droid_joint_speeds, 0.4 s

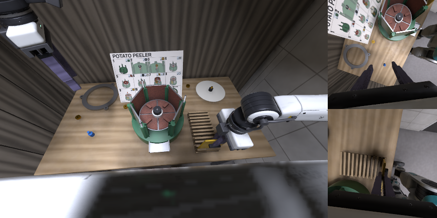R joints 90 65 -112 141 -107 77 -13, 277 -235 128, 0 0 -100, -100 -2 0, 7. L joints 106 55 -86 99 102 -105 -14, 451 293 345, 0 0 -100, -86 -51 0, 70. Torso joints 403. Base. Head -3 56. Camera 141 -4 600, 56 -3 -83, -5 -100 0

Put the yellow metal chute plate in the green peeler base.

[0.09, 0.03, 0.08, 0.04, 0.14, 0.08, -0.02, 1.00, 0.00, 0.00, 0.00, 0.00, 0.00, 0.00, 0.00, 0.45, 0.000, 0.000, 0.000, 0.000, 0.00, 0.00]
